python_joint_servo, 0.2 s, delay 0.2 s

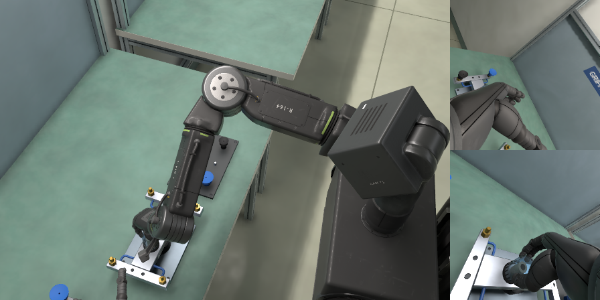R joints 102 11 -121 102 64 -81 131, 512 -30 924, 1 1 -100, 84 -54 0, 28, tips 13 19 104, 20 59 105, 6 60 105, -9 36 47, -18 35 43. L joints 20 55 -15 142 27 -63 149, 501 181 1135, 63 -77 -6, -69 -60 41, 81, tips 13 10 103, 18 -89 104, 3 -89 105, -11 -90 102, -24 -88 86. Torso joints 738. Base. Camera 219 430 1942, 14 -59 -79, -97 -24 1
right.servo_j([1.780, 0.183, -2.118, 1.775, 1.120, -1.406, 2.282])
right.gripper.move(0.028)
right.move_thumb(0.013, 0.019, 0.104)
right.move_index(0.020, 0.059, 0.105)
right.move_middle(0.006, 0.060, 0.105)
right.move_ring(-0.009, 0.036, 0.047)
right.move_little(-0.018, 0.035, 0.043)
left.servo_j([0.341, 0.959, -0.261, 2.478, 0.473, -1.092, 2.603])
left.gripper.move(0.081)
left.move_thumb(0.013, 0.010, 0.103)
left.move_index(0.018, -0.089, 0.104)
left.move_middle(0.003, -0.089, 0.105)
left.move_ring(-0.011, -0.090, 0.102)
left.move_little(-0.024, -0.088, 0.086)
torso.move(0.738)
base.move(0.000, 0.000, 0.000)

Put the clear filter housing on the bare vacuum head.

right.servo_j([1.834, 0.129, -2.171, 1.750, 1.216, -1.398, 2.357])
right.gripper.move(0.014)
right.move_thumb(0.014, 0.039, 0.098)
right.move_index(0.018, 0.047, 0.101)
right.move_middle(0.005, 0.047, 0.100)
left.servo_j([0.338, 0.959, -0.260, 2.482, 0.470, -1.092, 2.604])
torso.move(0.739)
